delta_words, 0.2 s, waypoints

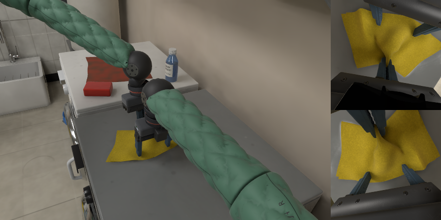R -20 544 569, -6 99 13, 89 0 45, 87. L -58 529 658, 7 99 -12, -87 0 -50, 4. Camera 560, 2 58 82, 100 -3 0

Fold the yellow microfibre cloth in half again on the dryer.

R left 2 down 2 tipaway 0 open 11 L right 0 close 4
